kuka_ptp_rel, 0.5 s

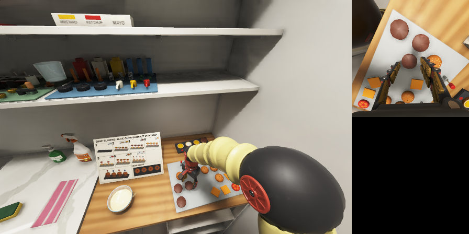R joints -13 -8 37 112 0 39 59, 432 92 54, 0 0 -100, 72 70 0, 63. Torso joints 198. Base. Camera 64 189 807, 82 -3 -57, -4 -100 0

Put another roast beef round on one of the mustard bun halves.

PTP_REL {A1 0.12, A2 1.32, A3 1.63, A4 0.10, A5 0.00, A6 -3.06, A7 -0.12}
